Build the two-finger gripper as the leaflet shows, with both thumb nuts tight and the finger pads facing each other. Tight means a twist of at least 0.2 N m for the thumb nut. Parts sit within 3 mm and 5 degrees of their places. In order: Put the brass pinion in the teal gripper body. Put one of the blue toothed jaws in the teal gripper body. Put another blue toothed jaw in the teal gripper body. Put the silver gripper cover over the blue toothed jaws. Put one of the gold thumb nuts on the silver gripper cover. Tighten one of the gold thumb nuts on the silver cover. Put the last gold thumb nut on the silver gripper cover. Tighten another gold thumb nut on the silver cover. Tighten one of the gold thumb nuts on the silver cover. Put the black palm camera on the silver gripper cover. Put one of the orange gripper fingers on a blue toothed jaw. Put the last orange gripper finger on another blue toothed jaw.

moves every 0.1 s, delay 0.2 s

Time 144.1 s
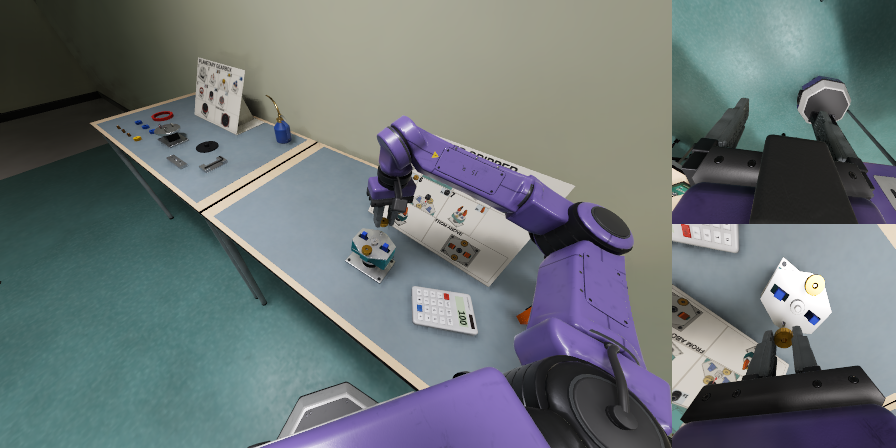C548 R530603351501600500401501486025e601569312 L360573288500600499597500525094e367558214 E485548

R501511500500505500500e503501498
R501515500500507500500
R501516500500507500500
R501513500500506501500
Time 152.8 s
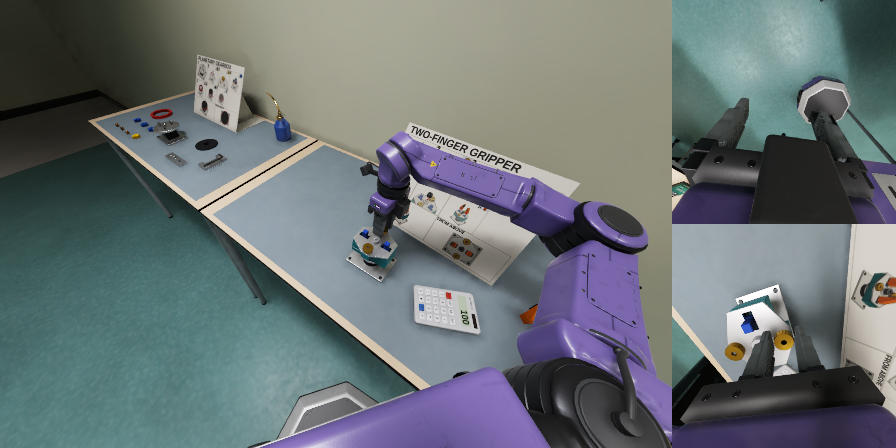C548 R530610350500600500555500583031e603566311 L360571288500600499597500525094e367556214 E485548

R500500501499434500500e500495499
R501500500500434500500
R502500500500434500500
R501499501500433500500
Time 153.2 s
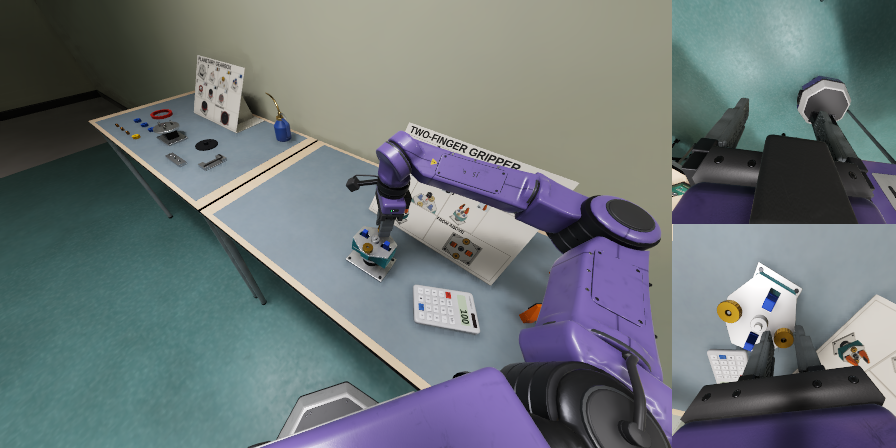C548 R531610350500600499488501599031e604563310 L361571288500600499597500525094e367556214 E485548

R499500501500433500500
R499500501500433500500
R499500500500434500500e500496500
R501500500500438500500
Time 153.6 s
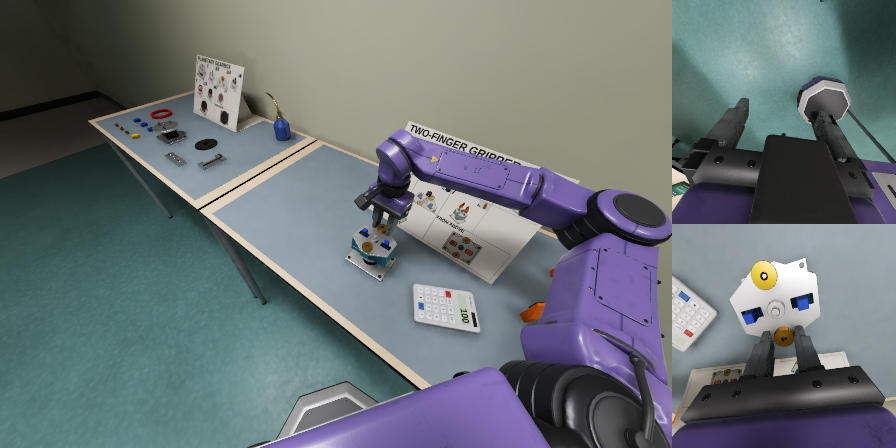C548 R531609351500600500421500561031e603560310 L360570288500600499597500525094e367556214 E485548

R501501499500456500500
R500501500500477500500
hold
hold
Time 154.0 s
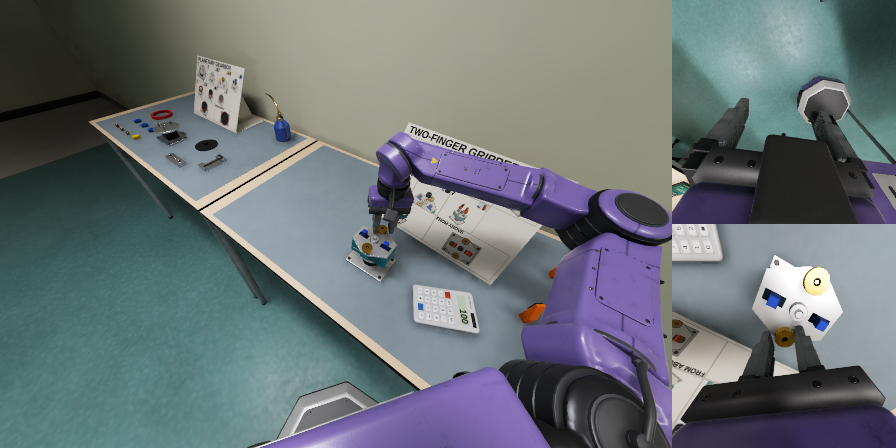C548 R531611351500600500400500497031e603560309 L360571288500600499597500525094e367556214 E485548

hold
R501500500500500500469
hold
hold
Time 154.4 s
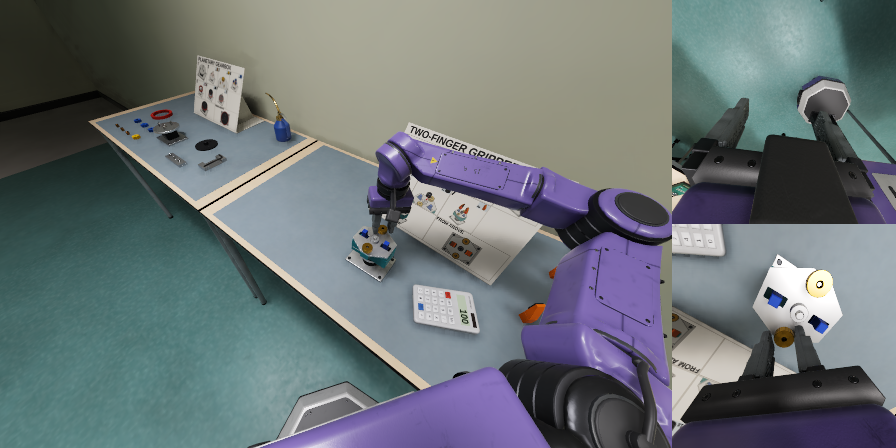C548 R531610351500600500400500496029e603560309 L360571288500600499597500525094e367556214 E485548

hold
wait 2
R501501500500504500500
R501501500500523500500
R501501500500544500500
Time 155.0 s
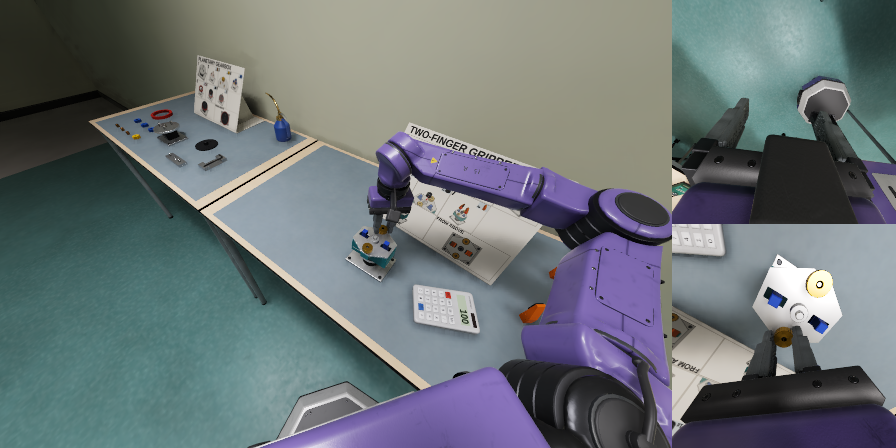C548 R531610351500600500400500497025e603560309 L360571288500600499597500525094e367556214 E485548

R500501500500560500500
R500501500500565500500e500508502
R500501500500566500500
R500501500500566500500
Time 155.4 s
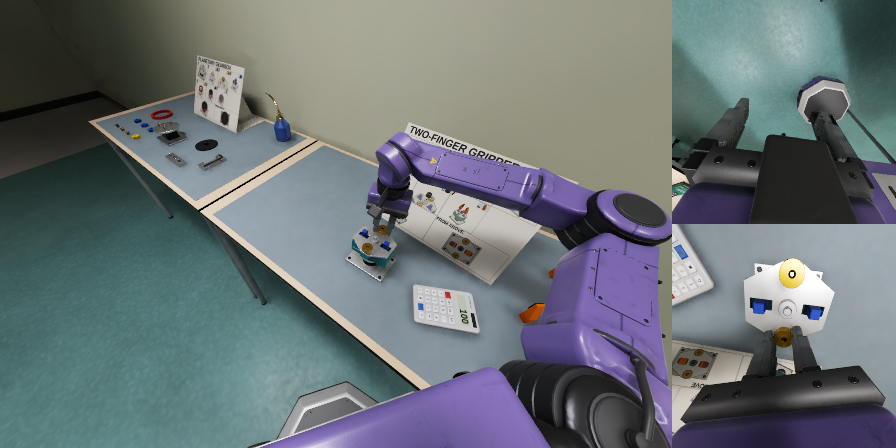C548 R531611351500600500416500554025e603561310 L360571288500600499597500525094e367556214 E485548

R500501500500567500500
R500501500500567500500
R500501500500567500500e500510501
R499501500500566500500
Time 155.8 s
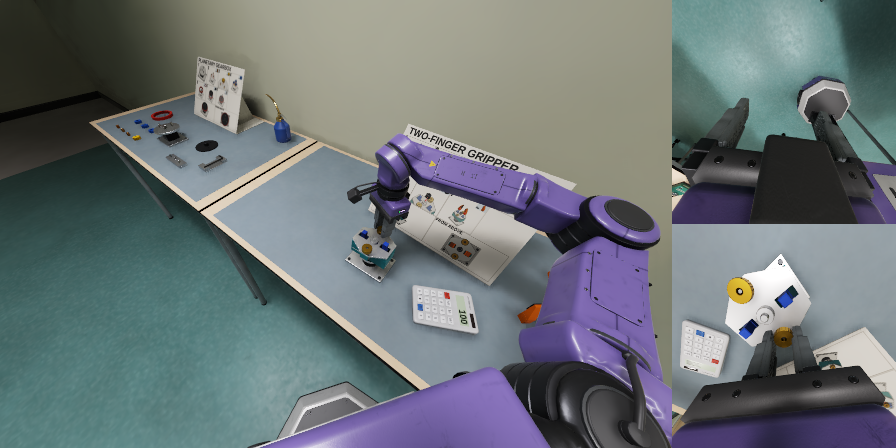C548 R531612351500600500479500598025e603564310 L360572288500600499597500525094e367557214 E485548

R499501500500566500500
R499501500500567500500
R499501501501567500500
R499501501501567500500e500511500
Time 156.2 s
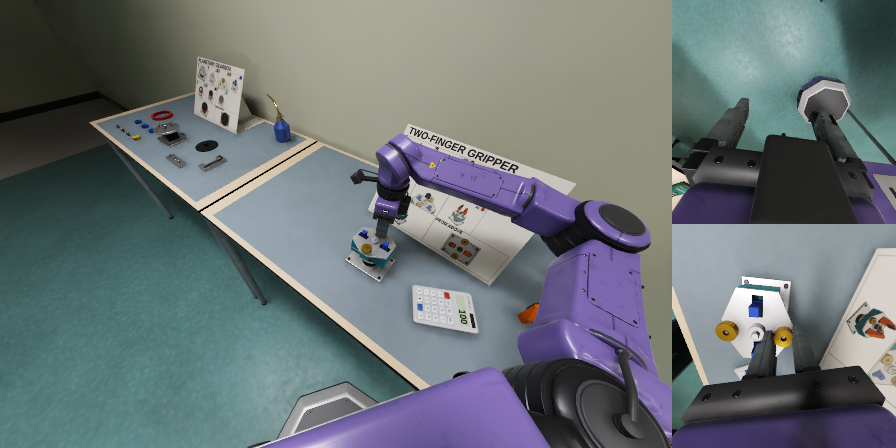C548 R530612350500600499547500588025e603567311 L360572288500600499597500525094e367557214 E485548

R499501502501566500500
R500501502501566500500
R499501503501568500500
R500502503501568500500
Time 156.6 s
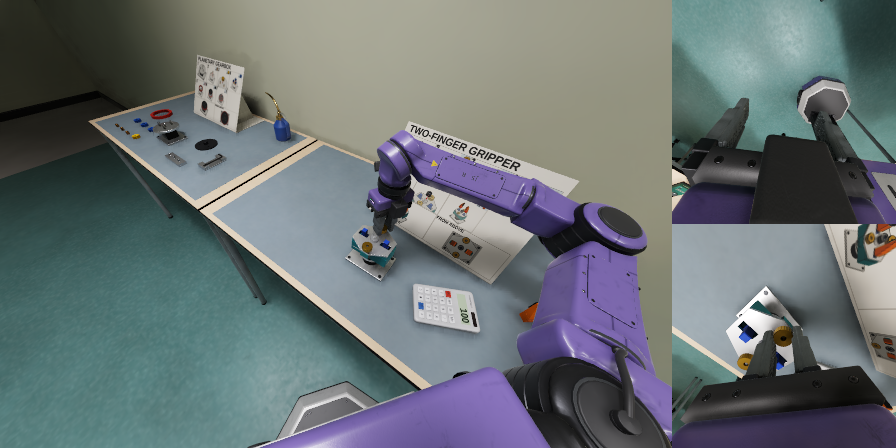C548 R530609350500600500598500520025e603568311 L360569288500600499597500525094e367555215 E485548

R500502503501567500500e499512501
R501502503501567500500
R501502503500567500500
R501502503500567500500
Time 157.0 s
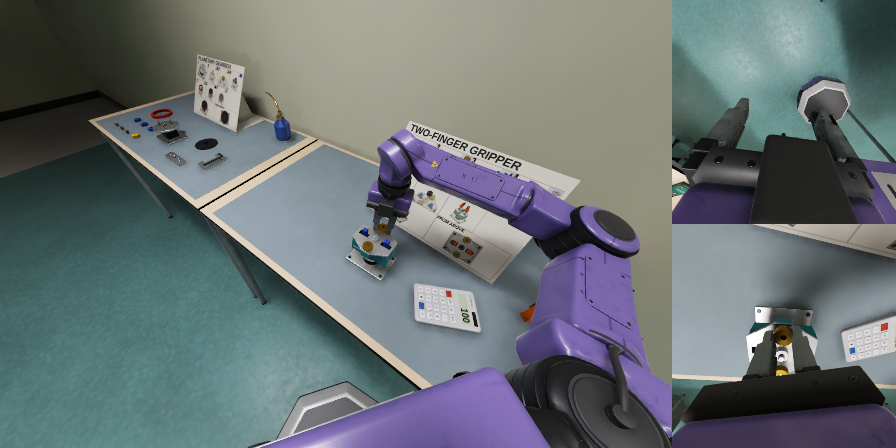C548 R530608351500600500582500443025e603570311 L360569288500600499597500525094e368555215 E485548

R502502503500567500500
R502502502500567500500e497513500
R502502502500567500500
R503502501500566500500
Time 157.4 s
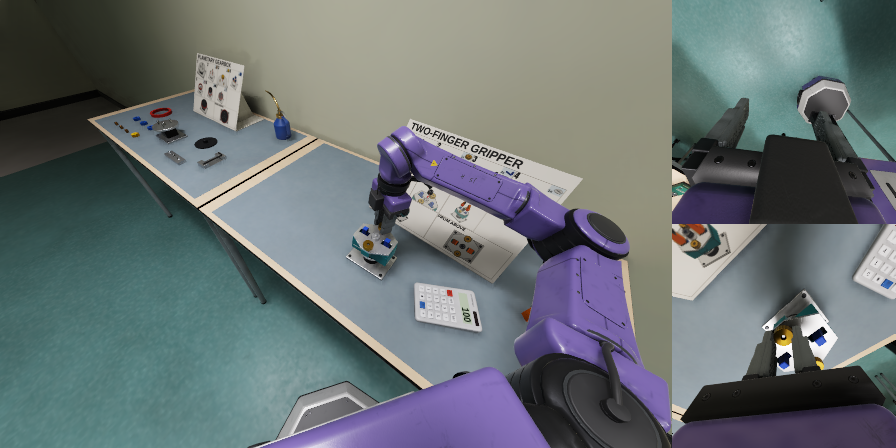C548 R530608351500600500526500403025e602572312 L361568288500600499597500525094e368554215 E485548

R501502501501567499500
R501502501500563499500
R501502500500545500500
R501502500
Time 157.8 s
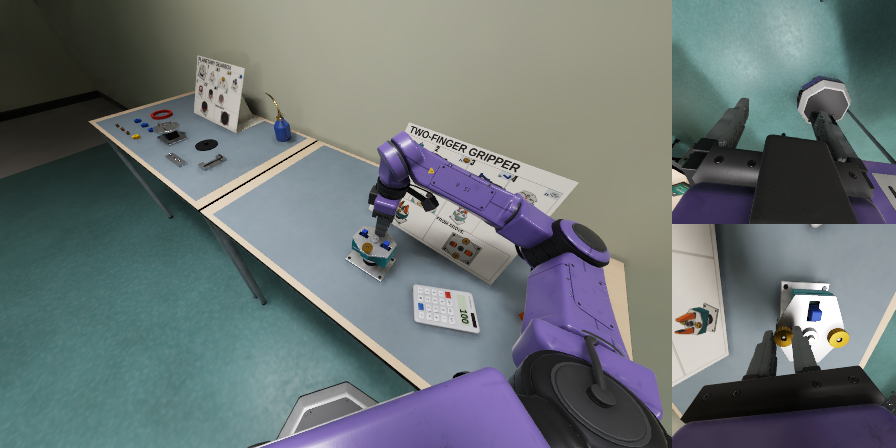C548 R531610352501600500441501419025e601580312 L361571288500600499597500525094e367556214 E485548

R501502500500507500500
hold
hold
R501502500500499500515
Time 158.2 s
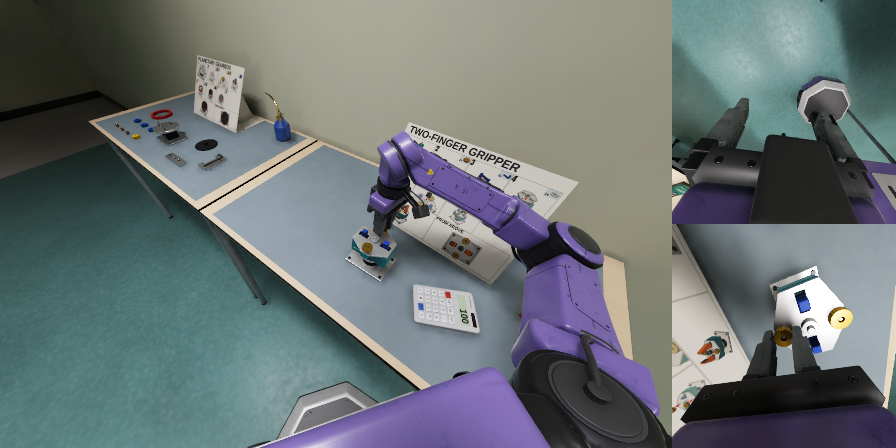C548 R531610352500600500425500433025e600581312 L360571288500600499597500525094e367556214 E485548

R501502500500499500506
hold
hold
hold
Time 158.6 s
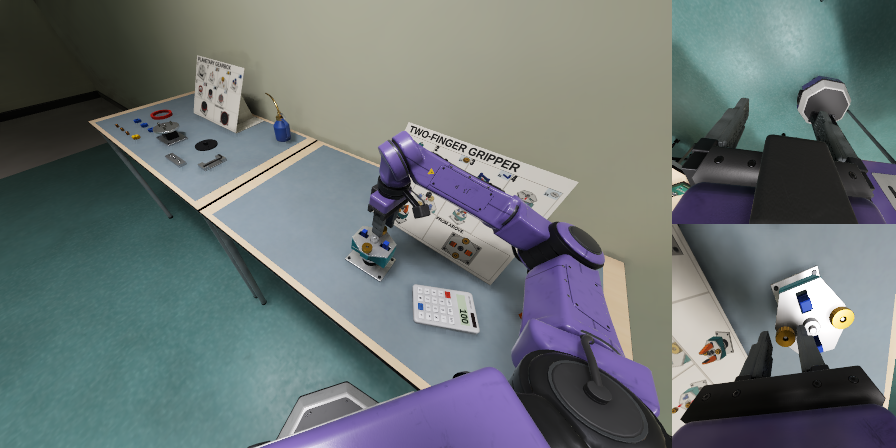C548 R531611352500600500426500433031e600581312 L360571288500600499597500525094e367556214 E485548

R500499500
R500498500500496500500
R500498500500478500500
R500499500500457500500
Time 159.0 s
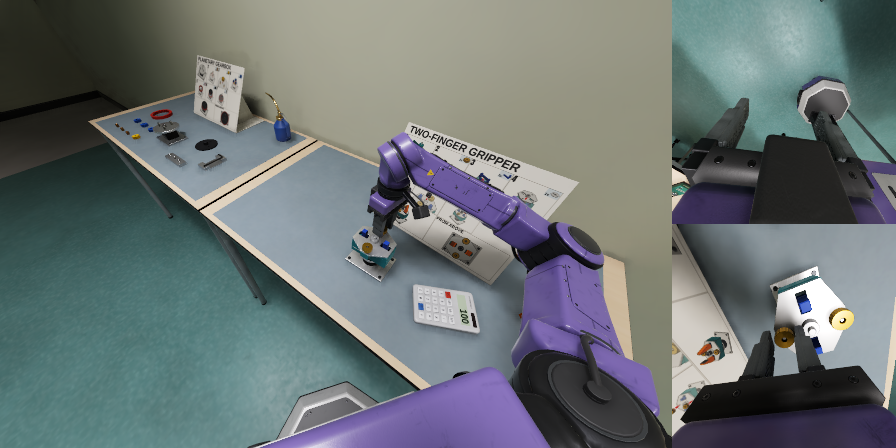C548 R531610352500600500426500433031e600581312 L360571288500600499597500525094e367556214 E485548

R500500500500441500500
R501500500500435500500
R500500500500433500500e502491499
R501500498500433499500
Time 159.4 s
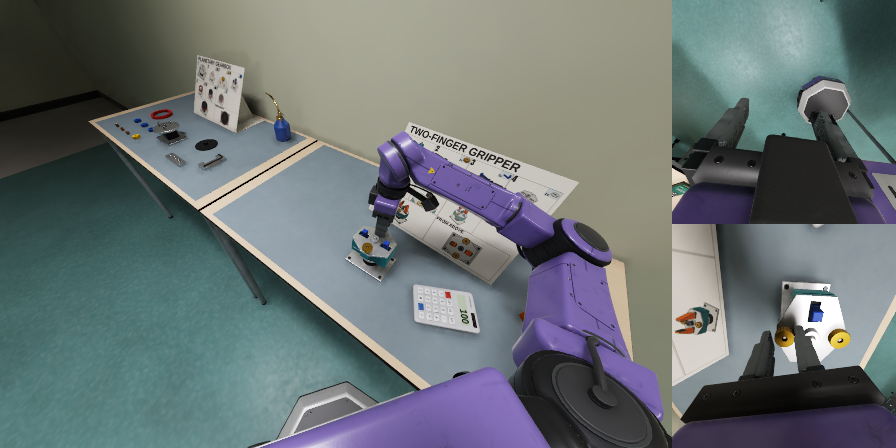C548 R530610352500600501476501403030e601577311 L360571288500600499597500525094e367556214 E485548

R502501499500433499500
R501501500500433500500
R500500501500433500500
R500499500500433500500
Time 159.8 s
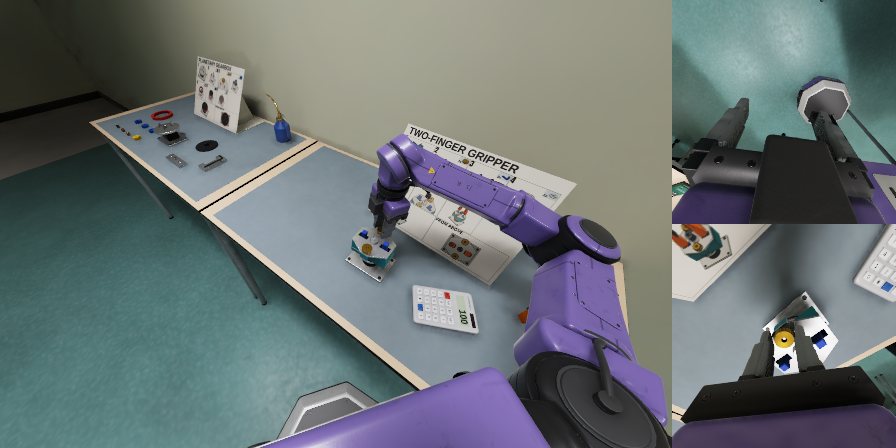C548 R530611351500600500554500416031e602575311 L360572288500600499597500525094e367557214 E485548

R500499500500434500500e501492499
R500499499500434500500
R500500500500434500500
R500501500500433500500
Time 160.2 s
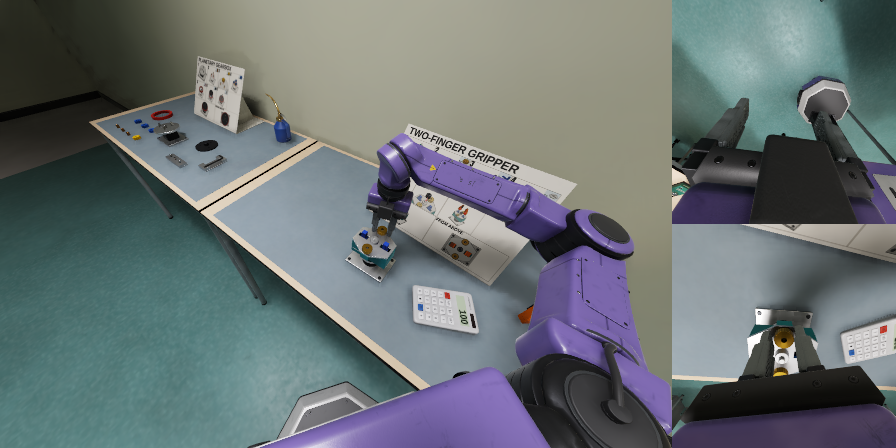C548 R530612351500600500595500470031e603572311 L360572288500600499597500525094e367557214 E485548

R500500499500434500500
R500499499500434501500e501494499
R501500496499434500500
R503499495499433500500
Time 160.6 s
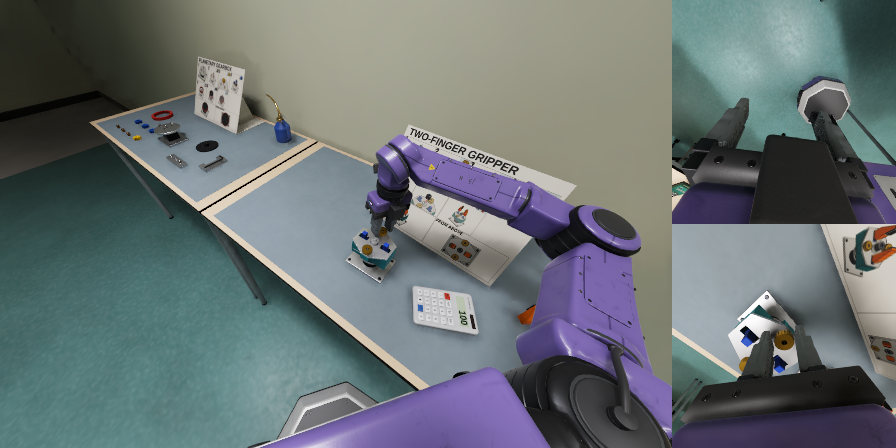C548 R530612351500600501583500555030e604569310 L361573288500600499597500525094e368558213 E485548

R502499498500433500500
R500500501500433500500
R499501501500433500500e500494499
R500501500500433500500
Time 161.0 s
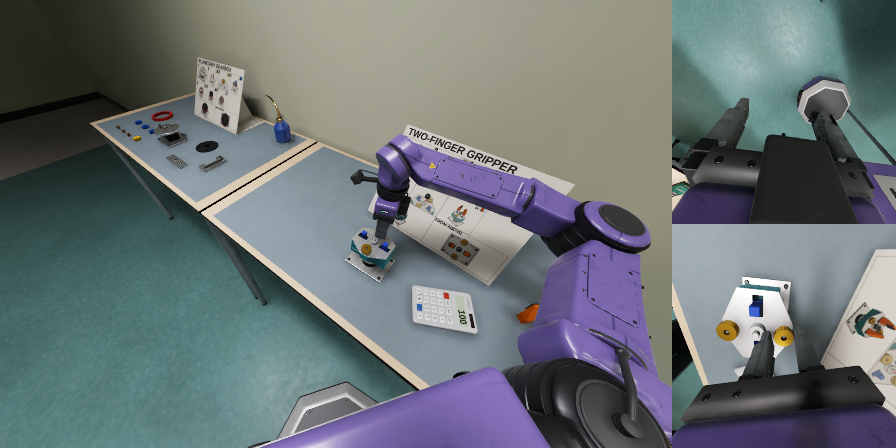C548 R531612350500600500518500598030e603566310 L360572288500600499597500525094e367558214 E485548

R502501500500433500500
R501499500500434500500
R500500500500434500500e500494499
R499500500500434500500
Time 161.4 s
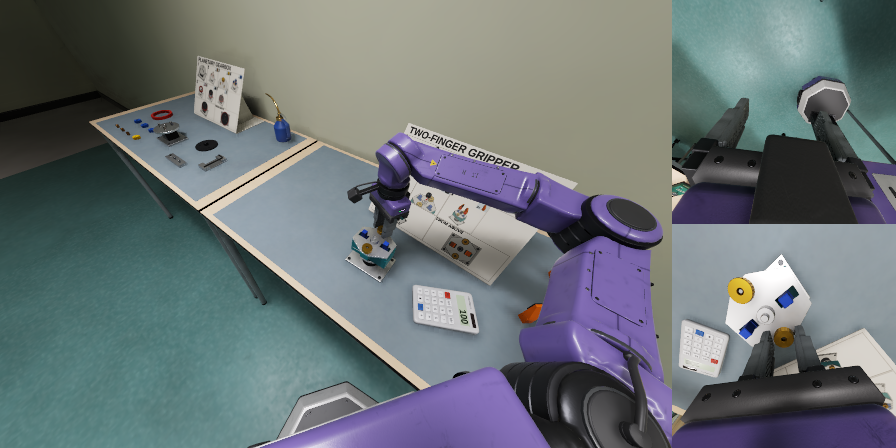C548 R531611351500600500442500581031e603562310 L360571288500600499597500525094e367557214 E485548

R500500500500433500500
R501499501500437500500
R500499500500456500500
R500499500500477500500
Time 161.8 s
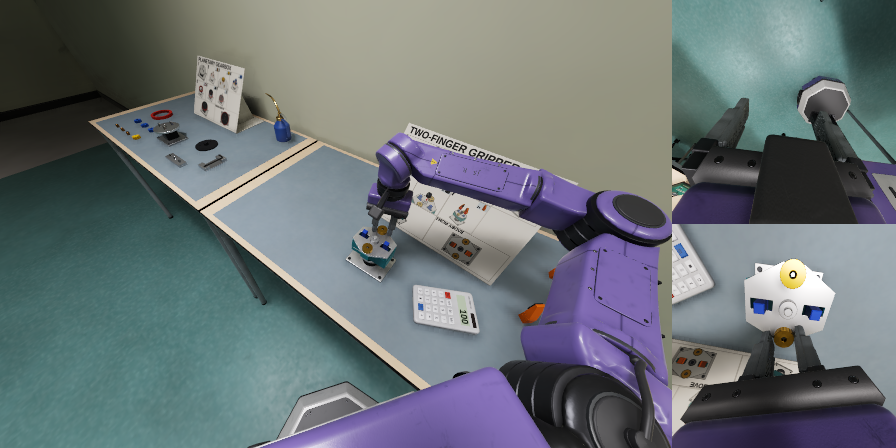C548 R531611351500600500401500516031e603560309 L360571288500600499597500525094e367557214 E485548

hold
R500500500
hold
R500500500500501500469
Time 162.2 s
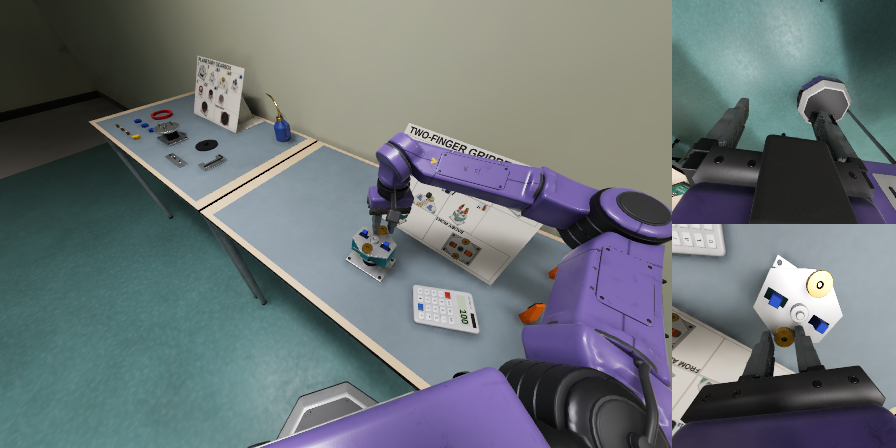C548 R531611351500600500400500496031e603559309 L360571288500600499597500525094e367557214 E485548

hold
hold
hold
hold
R501501500
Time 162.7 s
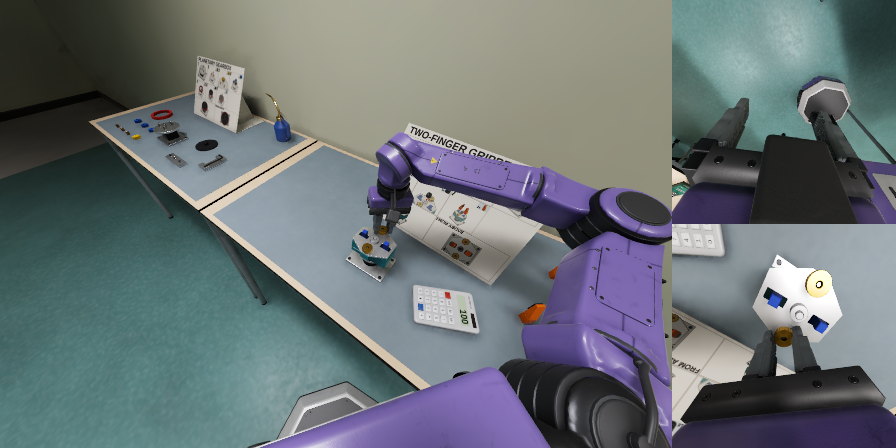C548 R531611351500600500400500496025e603559309 L360571288500600499597500525094e367557214 E485548

R501502500500504500500
R501502500500522500500e500506501
R501502500500544500500
R501502499500561500500
R501502499500567500500
R501501499500568500500
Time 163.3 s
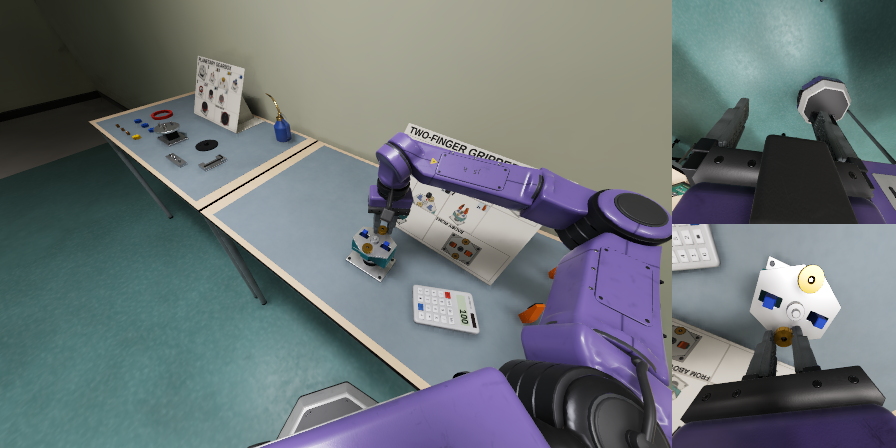C548 R531611351500600500404500527025e603561310 L360571288500600499597500525094e367557214 E485548

R500501500499568500500e500509502
R500501500499569500500
R500501500500569500500
R500501500500568500500
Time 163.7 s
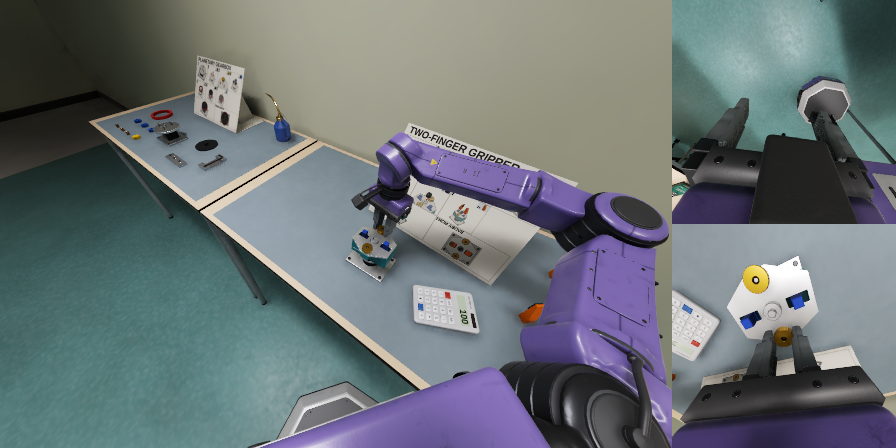C548 R531611351500600500453500588025e603564310 L360572288500600499597500525094e367557214 E485548

R500501500500568500500
R500501500500568500500e500511501
R499501501500568500500
R499501501500568500500
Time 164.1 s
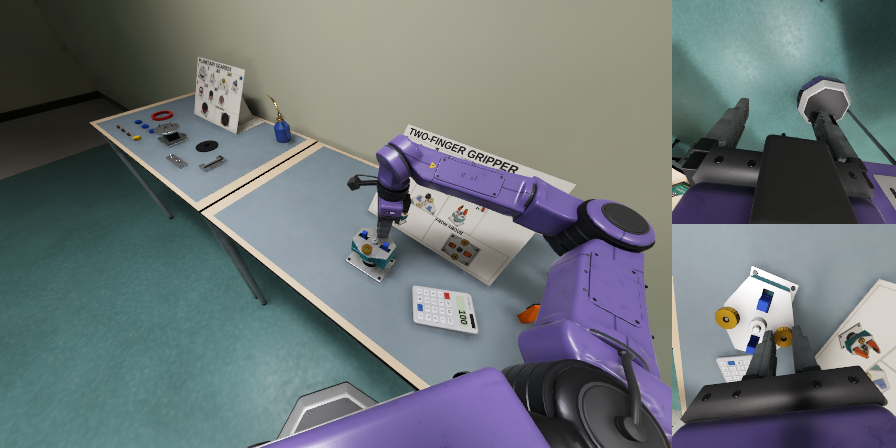C548 R531612350500600500532501595025e603567310 L360572288500600499597500525094e367557214 E485548

R498501502500568500500
R499501502501568500500
R499501503501568500500
R499502503501569500500e499512501
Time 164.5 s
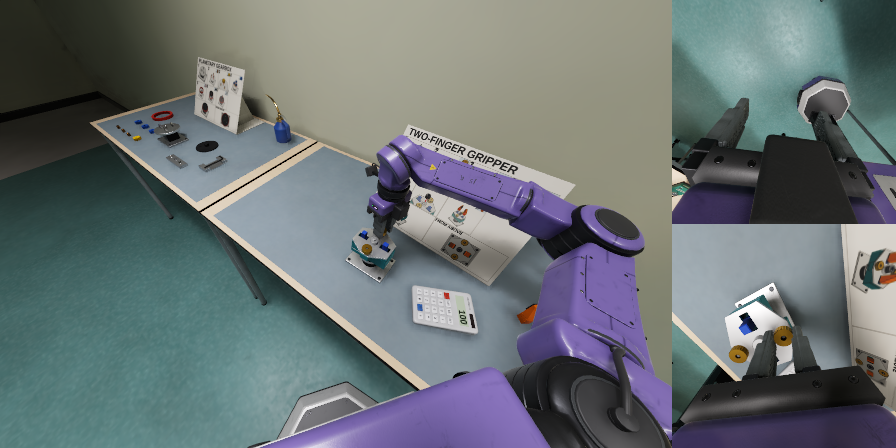C548 R530612350500600499591501542025e603570311 L360572288500600499597500525094e367558214 E485548

R500502503500568499500
R500502503500568500500
R501502503500568500500
R501502503501568500500
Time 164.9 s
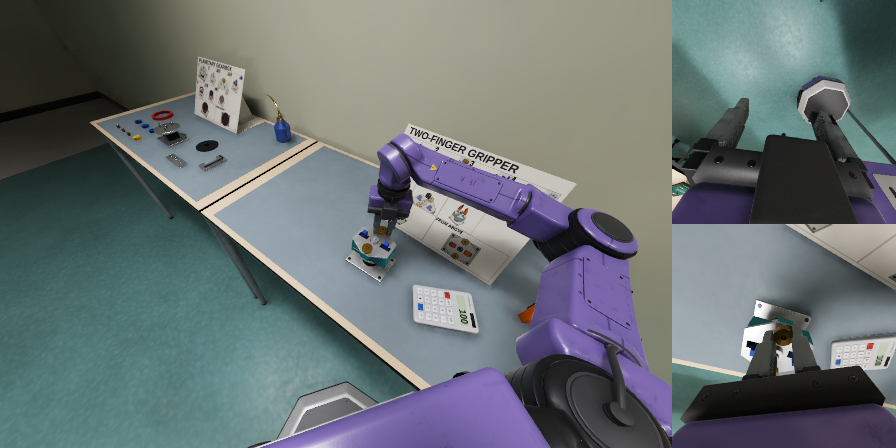C548 R530610351500600500593500463025e603572311 L361571288500600499597500525094e367556215 E485548

R502502503501568499500e498512501
R502502502500568499500
R502502502500568500500
R502502502500568500500
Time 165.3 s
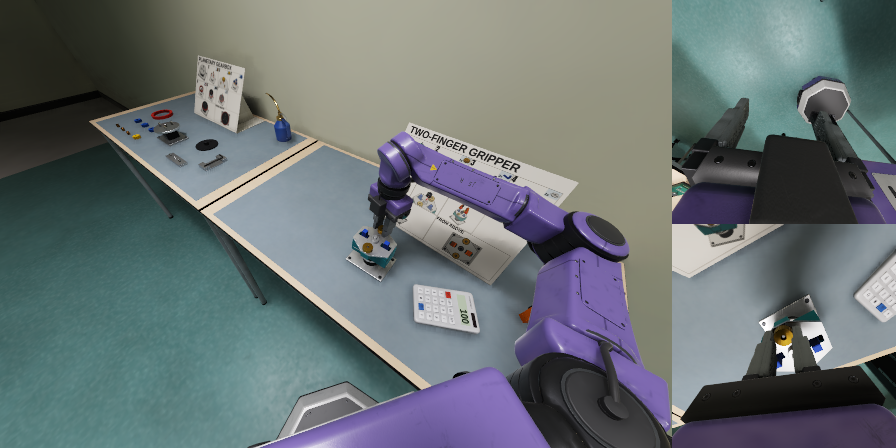C548 R530610351500600500537500407025e602575311 L361571288500600499597500525094e367556214 E485548

R502502501500568500500
R500502501500569499500
R499501501500565499500e495515501
R499501501500545500500
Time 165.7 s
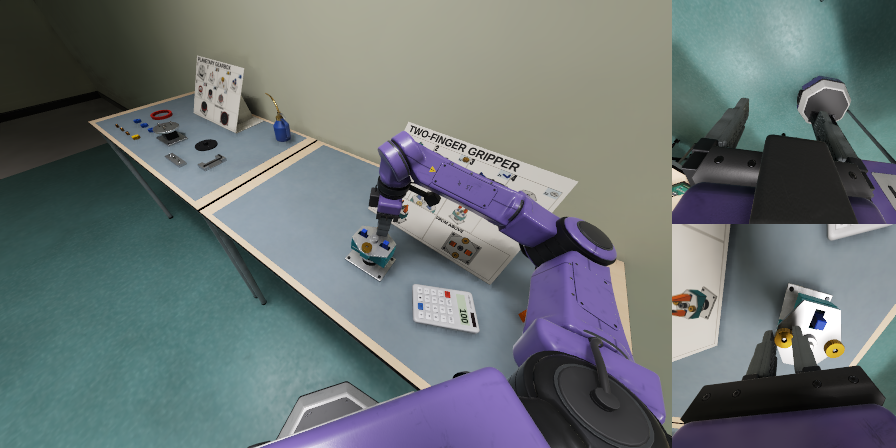C548 R530610352500600500458500409025e601578312 L360570288500600499597500525094e367556214 E485548

R500501502501523500500
hold
hold
R500501502500500500500
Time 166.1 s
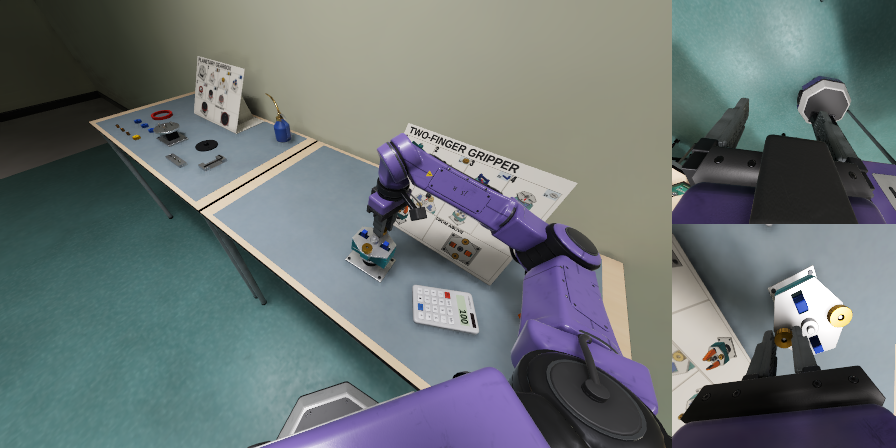C548 R531611351501600500420500440025e600582312 L360571288500600499597500525094e367557214 E485548

hold
hold
R500501502501500500514
R500501502501500500506
R499501501
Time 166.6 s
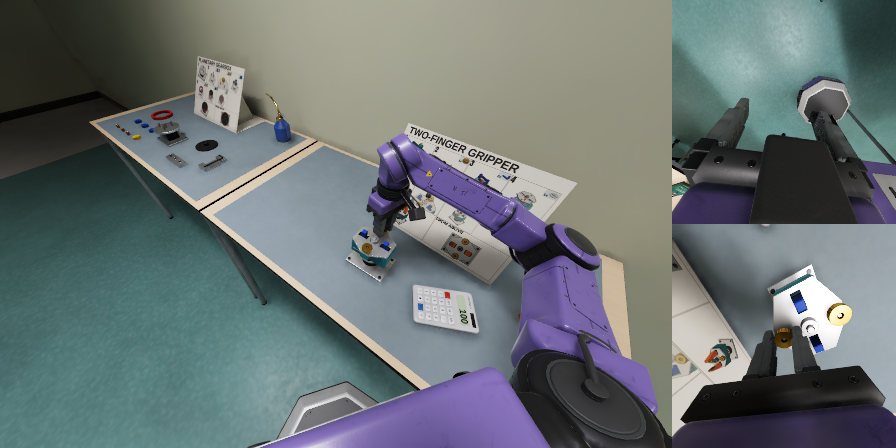C548 R531611352501600500419501441031e600582312 L360571288500600499597500525094e367557214 E485548

hold
hold
hold
R500498499499496501500
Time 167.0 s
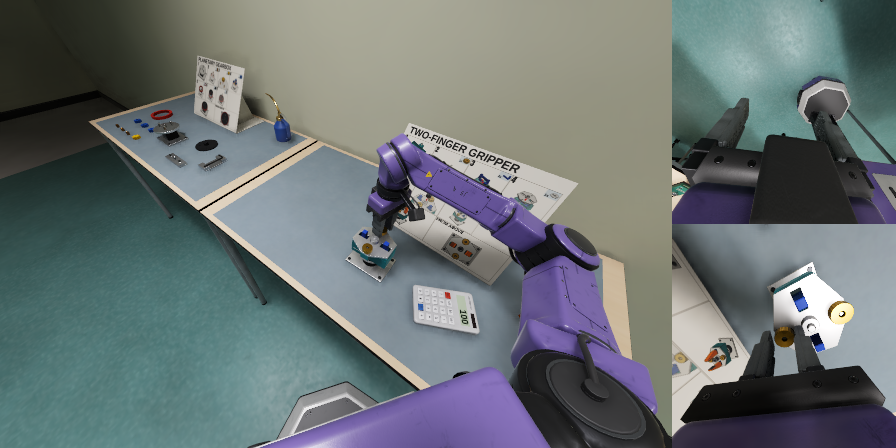C548 R531611352501600500419501442030e600582312 L360571288500600499597500525094e367557214 E485548

R500498499499477500500
R500498499500455500500
R500499500500438500500
R500500500500432500500
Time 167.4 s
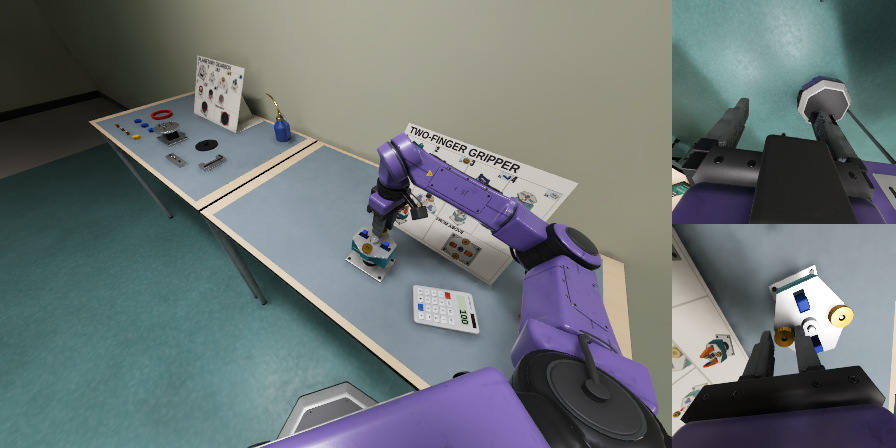C548 R531611352501600500434500425031e600581312 L360571288500600499597500525094e367557214 E485548

R500500500500431500500
R501501499500431500500
R501501499500431500500
R501500500500431500500e503492499
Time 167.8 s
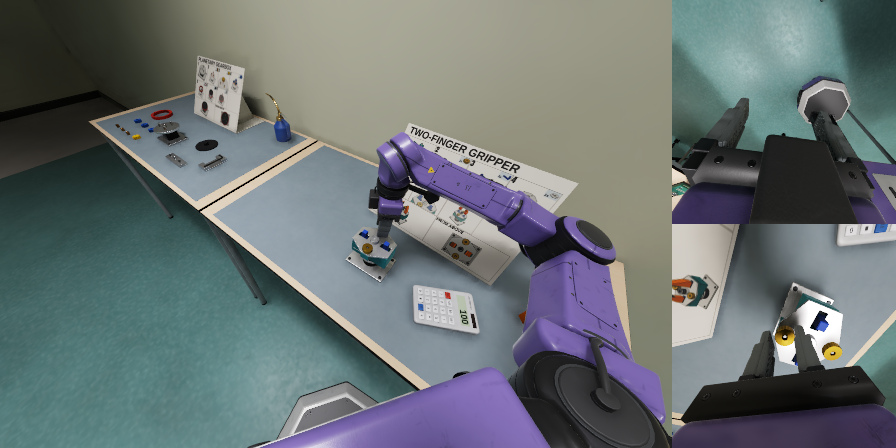C548 R530611352500600500510500400031e602576311 L360571288500600499597500525094e367557214 E485548

R500499500500431500500
R500499500500432500500
R500499500500432500500
R501500500500432500500
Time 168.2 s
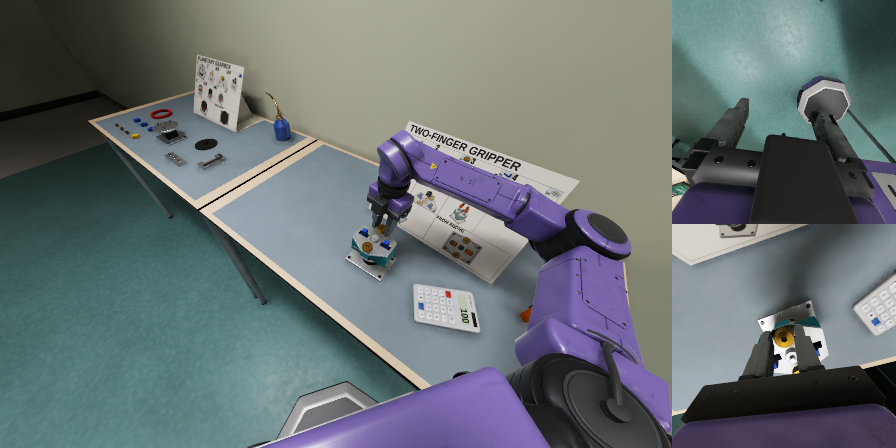C548 R530609351500600500580500440031e602571311 L360570288500600499597500525094e367555214 E485548

R501500500500431500500
R500500500500431500500
R500500500500431501500e501494499
R500500500500431500500
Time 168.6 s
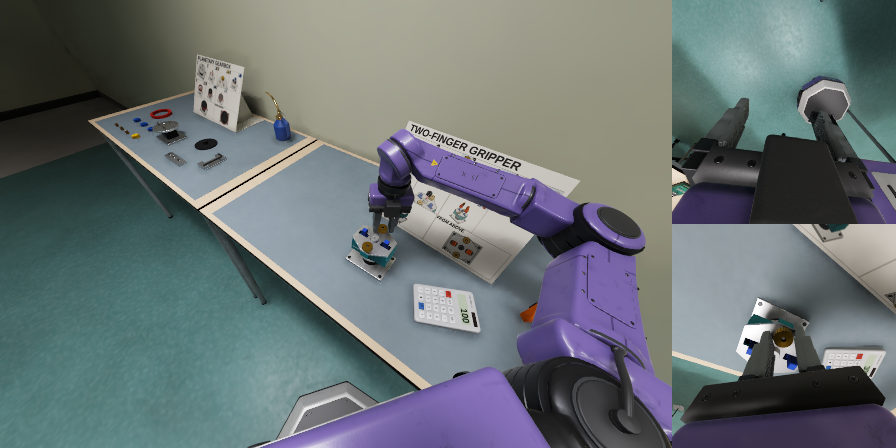C548 R530609351500600500598500518031e603567310 L360570288500600499597500525094e367555214 E485548

R501500498500431500500
R501500499500431500500
R500500500500431500500
R500500500500431500500
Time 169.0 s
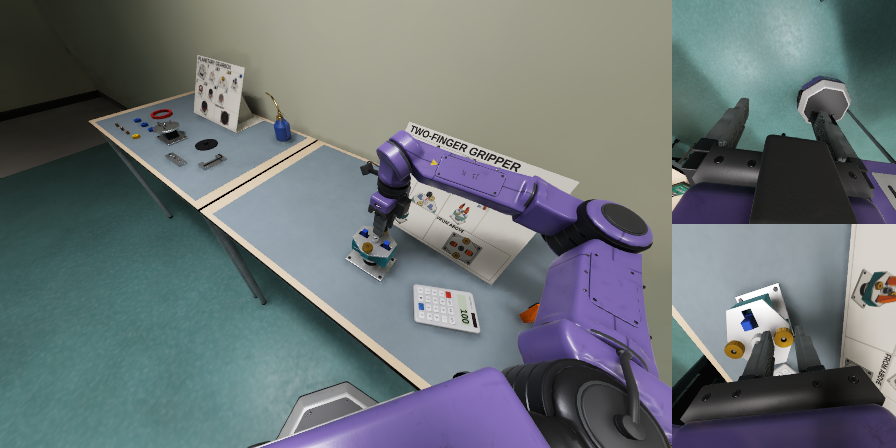C548 R530610350500600500554500584031e603565310 L360570288500600499597500525094e367556214 E485548

R500500500500431500500e500495500
R501500499499432500500
R501501500500432500500
R500501500500432500500
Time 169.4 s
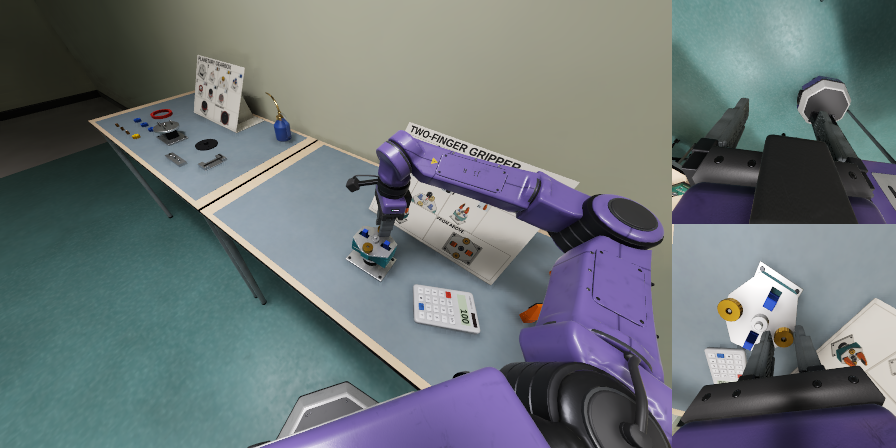C548 R531611350500600500475500597031e603564310 L360571288500600499597500525094e367557214 E485548

R499500500500431500500
R500499500500431500500e499494499
R500499501500431500500
R500499500500435500500
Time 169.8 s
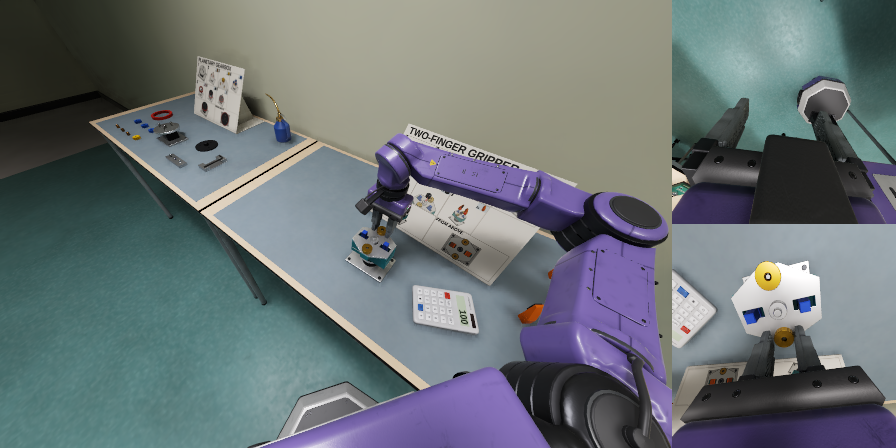C548 R531611351500600500412500547031e603561310 L360572288500600499597500525094e367557214 E485548

R500499500500454500500
R500500500500476500500
hold
hold
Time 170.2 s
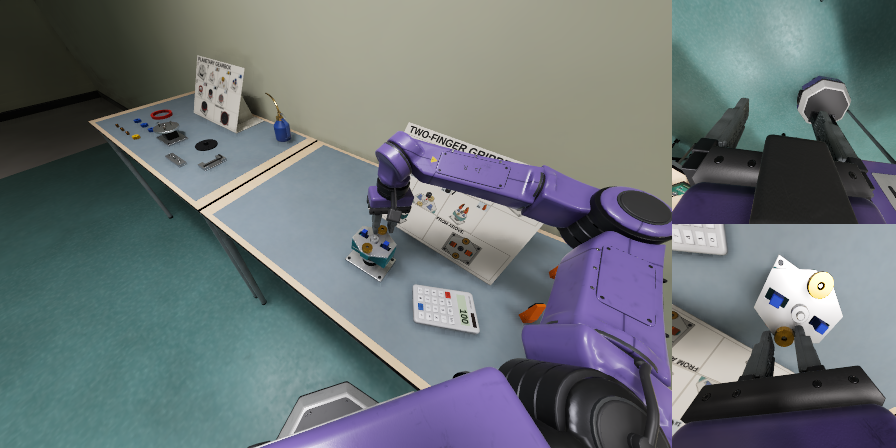C548 R531610351500600500400500490031e603559309 L360571288500600499597500525094e367556214 E485548

hold
hold
R500500500500500500469
hold
hold
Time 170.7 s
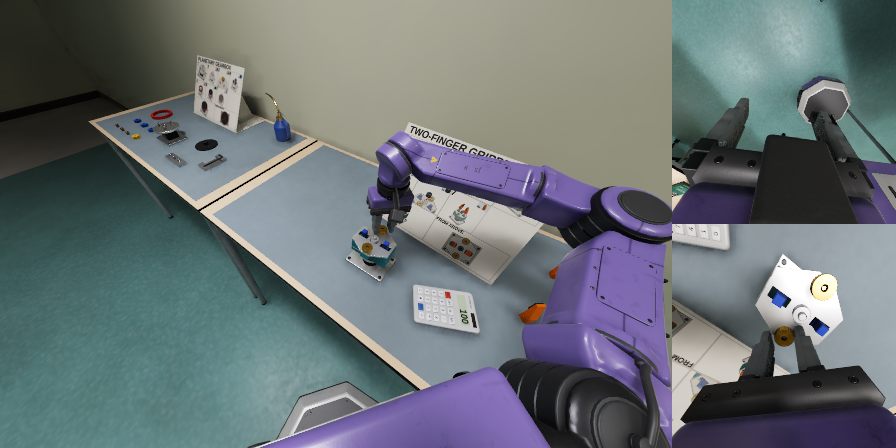C548 R531610351500600500401500487031e603559309 L360571288500600499597500525094e367556214 E485548

R501500500
hold
R501501500
R501501500500504500500
R501501500500523500500
R501501500500545500500e500507502
R501501500500562500500
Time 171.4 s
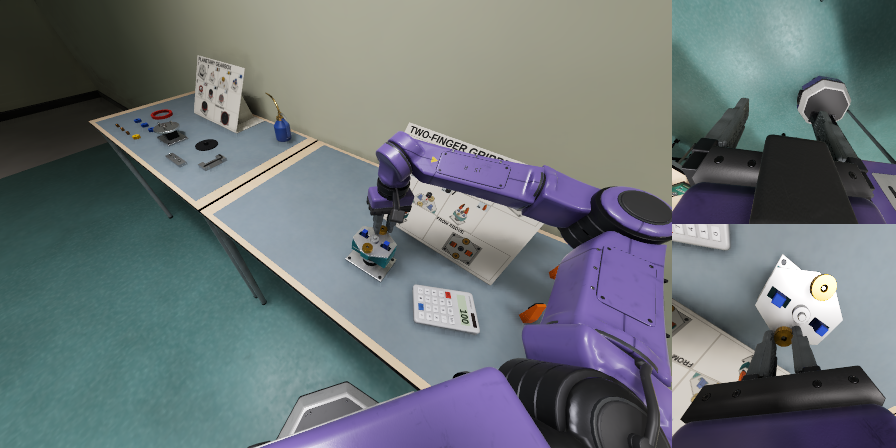C548 R531610351500600500401500490025e603559309 L360571288500600499597500525094e367556214 E485548

R501501500500568500500
R501502500500569500500
R501502500500569500500
R500502500500569500500e500509501
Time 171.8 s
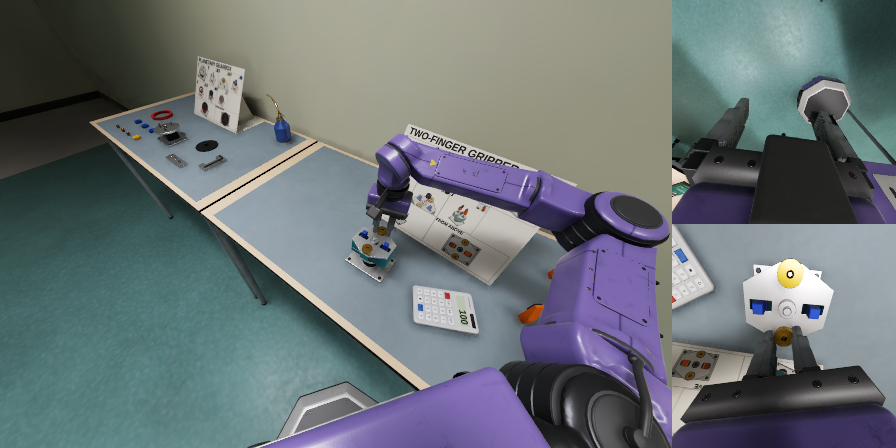C548 R531611351500600500418500557025e603562310 L360572288500600499597500525094e367557214 E485548

R500502500500569500500
R500502500500569500500
R500501500500569500500
R499501500500569500500e500510501
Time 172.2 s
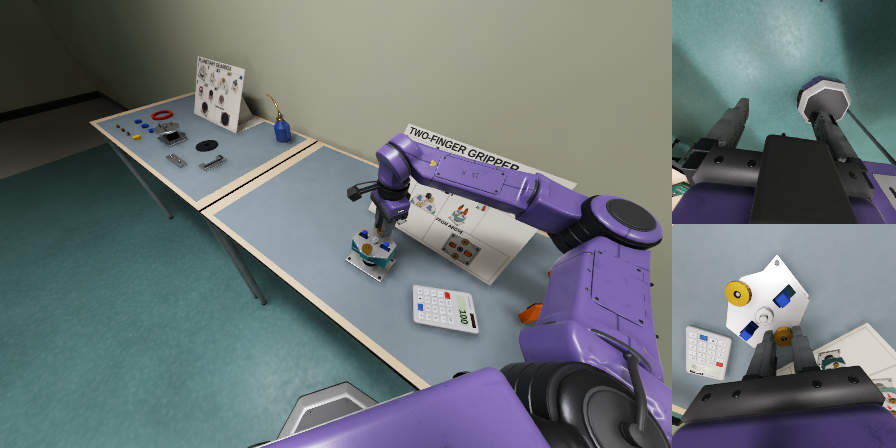C548 R531611350500600500486500599025e603564310 L360571288500600499597500525094e367557214 E485548

R499501500500569500500
R499501501500569500500
R499501501500568500500
R499501501500569500500
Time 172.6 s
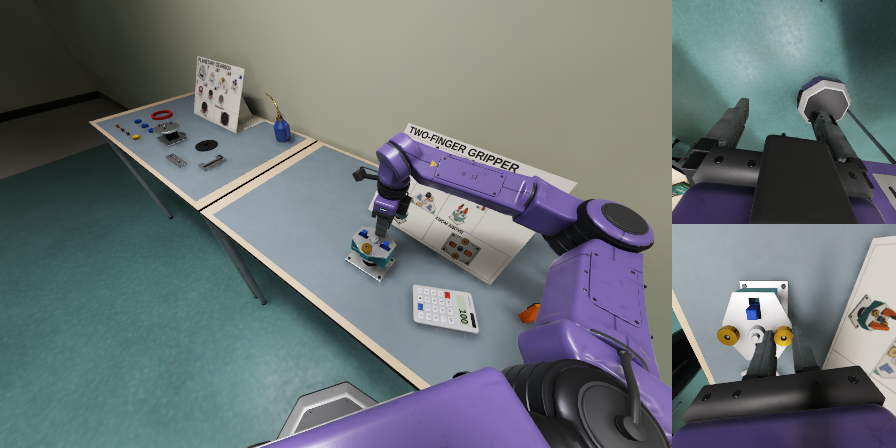C548 R530611350500600500563500577025e603567310 L360571288500600499597500525094e367557214 E485548

R500501502501569500500e500511501
R500501502501570500500
R500502503501570500500
R500502503500569500500
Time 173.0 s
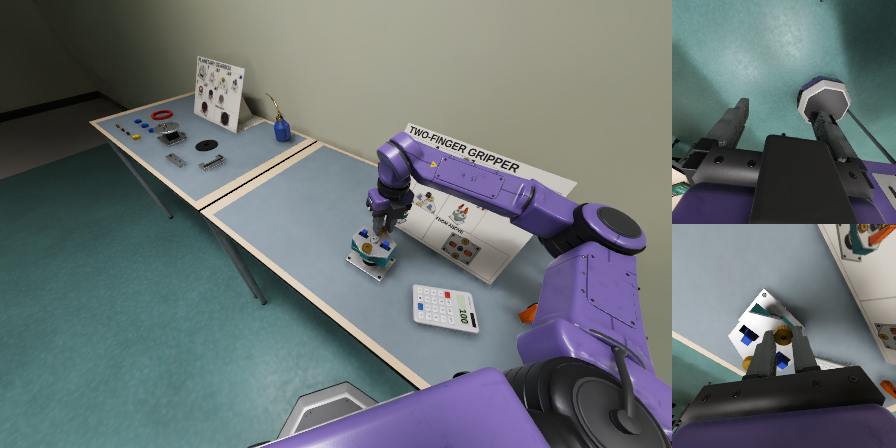C548 R530610350500600500600500507025e603570311 L360571288500600499597500525094e367557215 E485548

R501502503500569500500
R501502503500569500500e498512501
R502502503500569500500
R502502502500569499500
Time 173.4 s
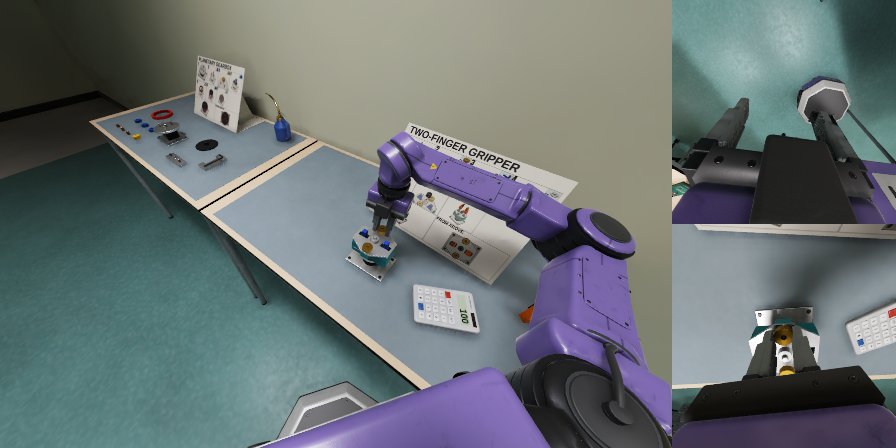C548 R530610351500600500579500439025e603572311 L360571288500600499597500525094e367556215 E485548

R502502502500569499500
R503502502500569499500
R503502501500569500500e497514500
R501503501500570500500
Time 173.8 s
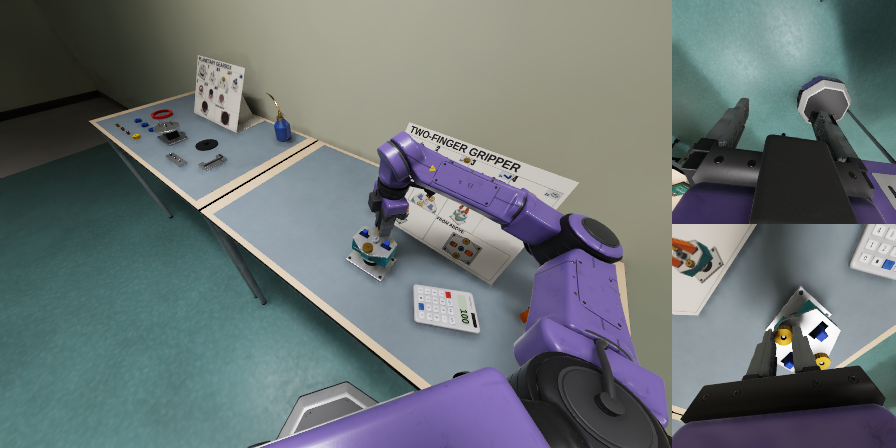C548 R530610352500600500499500400025e602576311 L360571288500600499597500525094e367556214 E485548

R500503501500565499500
R500503502500546500500
R500503502500524500500
hold
